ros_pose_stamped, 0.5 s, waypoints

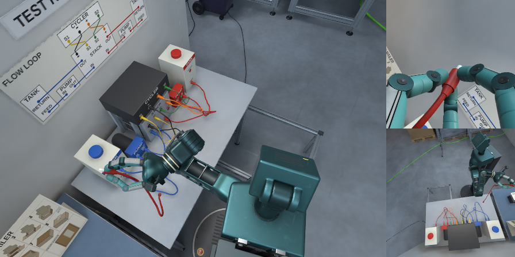R 11 433 1435, -34 94 9, 89 29 35, 14, tips 0 -12 151, 16 9 151, -13 7 151. Base. Camera -133 109 2055, 47 19 -86, 27 -96 -6
pose: {position: {x: 0.0112, y: 0.4328, z: 1.4353}, orientation: {x: -0.283, y: -0.612, z: -0.524, w: 0.521}}
gripper: {position: 0.0136}
thumb: {thumb_x: 0.0000, thumb_y: -0.0121, thumb_z: 0.1514}
index: {index_x: 0.0158, index_y: 0.0092, index_z: 0.1514}
middle: {middle_x: -0.0129, middle_y: 0.0074, middle_z: 0.1509}
base: {forward: 0.0000, left: 0.0000, turn_left: 0.000}

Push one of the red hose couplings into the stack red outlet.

pose: {position: {x: 0.0112, y: 0.4332, z: 1.4352}, orientation: {x: -0.284, y: -0.612, z: -0.523, w: 0.520}}
gripper: {position: 0.0003}
thumb: {thumb_x: -0.0010, thumb_y: -0.0002, thumb_z: 0.1451}
index: {index_x: 0.0098, index_y: 0.0041, index_z: 0.1483}
middle: {middle_x: -0.0009, middle_y: -0.0066, middle_z: 0.1416}
base: {forward: 0.0008, left: 0.0000, turn_left: 0.000}
